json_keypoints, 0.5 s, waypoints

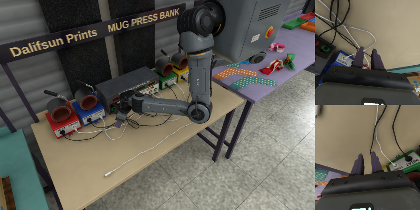R 280 -86 910, 20 -17 -96, 64 77 0, 24. L 293 494 910, 25 25 -94, -70 71 0, 24. Base. Camera -450 789 1730, 59 -46 -66, -61 -79 0
{"right": {"points": [255.7, -65.9, 1026.1, 265.8, -103.2, 910.4, 293.8, -69.2, 910.3]}, "left": {"points": [262.9, 464.1, 1021.8, 277.5, 509.8, 909.6, 308.7, 478.1, 909.5]}, "base": [0.0, 0.0, 0.000]}

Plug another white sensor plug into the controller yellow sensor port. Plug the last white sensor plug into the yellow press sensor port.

{"right": {"points": [160.2, -57.7, 1011.5, 147.2, -94.6, 895.9, 189.5, -82.5, 895.7]}, "left": {"points": [156.5, 571.2, 1011.9, 143.8, 618.1, 899.9, 187.1, 608.1, 899.7]}}
